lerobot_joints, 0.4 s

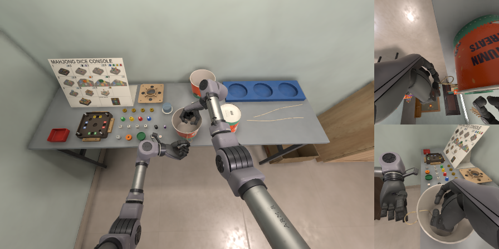R joints 54 -13 41 34 -98 -37, 574 -10 943, -53 12 -84, 42 90 -14, 4, tips 16 33 108, 22 60 109, 5 44 74, -11 40 66, -27 38 60. L joints 8 -1 74 -114 79 -71, 481 -16 909, 36 -91 20, 27 30 91, 0, tips 14 -42 108, 21 -49 109, 5 -45 62, -12 -43 56, -28 -40 51. Torso joints 502. Base. Head 0 62. Camera 224 0 1596, 47 0 -88, 0 -100 0
{"right_j1.pos": 53.9, "right_j2.pos": -13.1, "right_j3.pos": 41.4, "right_j4.pos": 33.8, "right_j5.pos": -98.2, "right_j6.pos": -36.8, "right_grip.pos": 4, "right_thumb_x.pos": 15.9, "right_thumb_y.pos": 32.7, "right_thumb_z.pos": 108.3, "right_index_x.pos": 22.1, "right_index_y.pos": 60.2, "right_index_z.pos": 109.2, "right_middle_x.pos": 5.0, "right_middle_y.pos": 43.8, "right_middle_z.pos": 74.1, "right_ring_x.pos": -11.3, "right_ring_y.pos": 40.3, "right_ring_z.pos": 65.6, "right_little_x.pos": -27.0, "right_little_y.pos": 37.6, "right_little_z.pos": 59.6, "left_j1.pos": 7.6, "left_j2.pos": -1.3, "left_j3.pos": 74.4, "left_j4.pos": -113.5, "left_j5.pos": 79.4, "left_j6.pos": -71.2, "left_grip.pos": 0, "left_thumb_x.pos": 14.1, "left_thumb_y.pos": -42.4, "left_thumb_z.pos": 108.3, "left_index_x.pos": 21.0, "left_index_y.pos": -49.1, "left_index_z.pos": 109.3, "left_middle_x.pos": 5.0, "left_middle_y.pos": -45.2, "left_middle_z.pos": 62.4, "left_ring_x.pos": -11.8, "left_ring_y.pos": -43.1, "left_ring_z.pos": 56.0, "left_little_x.pos": -27.7, "left_little_y.pos": -39.9, "left_little_z.pos": 50.9, "t1.pos": 502.0, "forward.pos": 0.0, "left.pos": 0.0, "turn_left.pos": 0.0, "pan.pos": 0.1, "tilt.pos": 62.1}

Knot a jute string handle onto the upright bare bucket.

{"right_j1.pos": 58.4, "right_j2.pos": -16.7, "right_j3.pos": 25.0, "right_j4.pos": 27.1, "right_j5.pos": -89.8, "right_j6.pos": -47.7, "right_grip.pos": 5, "right_thumb_x.pos": 16.0, "right_thumb_y.pos": 32.3, "right_thumb_z.pos": 108.3, "right_index_x.pos": 22.2, "right_index_y.pos": 60.3, "right_index_z.pos": 109.2, "right_middle_x.pos": 5.0, "right_middle_y.pos": 43.8, "right_middle_z.pos": 74.2, "right_ring_x.pos": -11.6, "right_ring_y.pos": 40.6, "right_ring_z.pos": 65.2, "right_little_x.pos": -27.3, "right_little_y.pos": 37.6, "right_little_z.pos": 59.3, "left_j1.pos": 7.5, "left_j2.pos": -1.3, "left_j3.pos": 74.5, "left_j4.pos": -113.6, "left_j5.pos": 79.4, "left_j6.pos": -71.2, "left_grip.pos": 0, "left_thumb_x.pos": 16.1, "left_thumb_y.pos": -49.8, "left_thumb_z.pos": 104.8, "left_index_x.pos": 20.1, "left_index_y.pos": -42.0, "left_index_z.pos": 104.4, "left_middle_x.pos": 5.0, "left_middle_y.pos": -45.1, "left_middle_z.pos": 62.7, "left_ring_x.pos": -11.6, "left_ring_y.pos": -42.4, "left_ring_z.pos": 55.9, "left_little_x.pos": -27.4, "left_little_y.pos": -39.8, "left_little_z.pos": 51.4, "t1.pos": 501.9, "forward.pos": 0.0, "left.pos": -0.1, "turn_left.pos": 0.0, "pan.pos": 0.1, "tilt.pos": 62.1}
